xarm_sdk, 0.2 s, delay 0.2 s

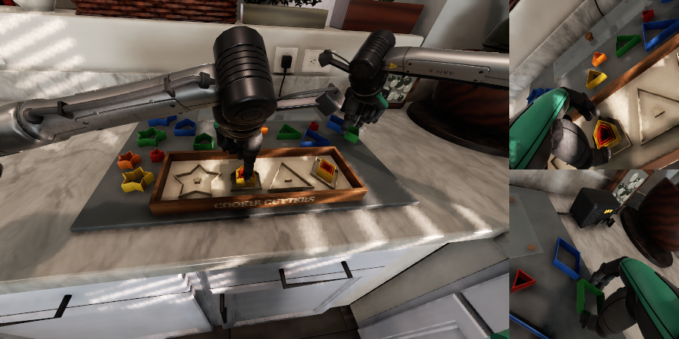R 577 -356 58, 1 -1 -100, 51 -86 1, 39, tips 15 21 124, 24 75 125, 6 75 125, -10 43 56, -22 42 51. L 449 -38 66, 1 0 -100, -100 6 -1, 49, tips 15 -14 125, 23 -78 126, 6 -79 125, -10 -40 66, -21 -39 60. Base. Head -11 31. Camera 164 10 316, 72 -17 -67, -18 -98 6
right.set_servo_cartesian([576.9, -356.2, 58.2, 179.3, -0.4, 30.5])
right.set_gripper_position(348)
right.move_thumb(14.9, 20.6, 124.0)
right.move_index(23.5, 74.7, 125.1)
right.move_middle(6.4, 75.1, 125.2)
right.move_ring(-10.0, 43.1, 55.9)
right.move_little(-22.0, 42.1, 51.0)
left.set_servo_cartesian([449.2, -38.4, 66.4, -179.7, -0.1, -93.4])
left.set_gripper_position(434)
left.move_thumb(15.3, -14.5, 124.6)
left.move_index(23.4, -78.4, 125.6)
left.move_middle(6.3, -78.6, 125.0)
left.move_ring(-9.9, -39.9, 66.2)
left.move_little(-21.0, -39.1, 59.6)
base.move(0.0, 0.0, 0.0)
head.move(-10.6, 31.5)

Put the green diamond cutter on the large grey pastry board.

right.set_servo_cartesian([577.0, -356.3, 34.0, 179.4, -0.4, 30.5])
right.set_gripper_position(217)
right.move_thumb(15.8, 34.2, 121.2)
right.move_index(22.8, 67.6, 124.0)
right.move_middle(6.1, 69.2, 124.1)
right.move_ring(-10.1, 43.3, 55.7)
right.move_little(-21.6, 42.1, 51.1)
left.set_servo_cartesian([450.2, -39.3, 41.2, -179.8, -0.1, -93.4])
left.set_gripper_position(330)
left.move_thumb(15.3, -22.5, 124.6)
left.move_index(23.4, -69.4, 125.6)
left.move_middle(6.3, -70.6, 125.0)
left.move_ring(-9.2, -39.9, 65.9)
left.move_little(-20.7, -39.1, 59.7)
base.move(-0.1, 0.0, 0.0)
head.move(-10.5, 31.5)
